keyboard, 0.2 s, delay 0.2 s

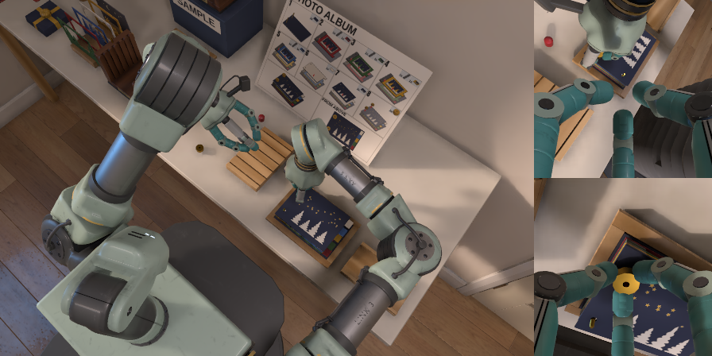R 109 944 412, 0 100 0, 77 0 -64, 15, tips 0 -14 146, 14 9 146, -14 8 146. L -18 767 442, 66 67 -34, 26 -63 -73, 19, tips 0 18 147, 15 -9 147, -15 -9 147. Base. Camera 1802, 2 91 42, 100 -2 0

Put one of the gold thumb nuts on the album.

R> d1 e18 x15
